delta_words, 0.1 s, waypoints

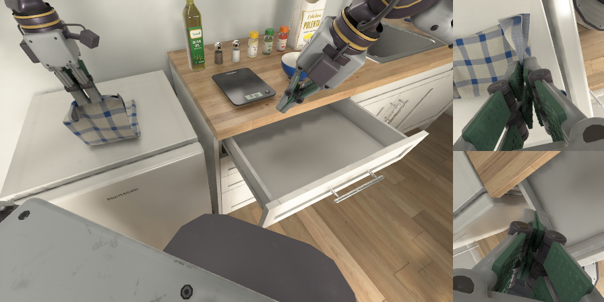R 130 242 351, -32 91 27, 84 41 -37, 0. L -340 270 408, 0 100 0, 39 0 -92, 4. Camera 552, 0 76 65, 100 0 0

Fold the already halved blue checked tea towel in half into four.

R right 0 tipaway 0 open 1 L right 0 tipaway 0 close 2
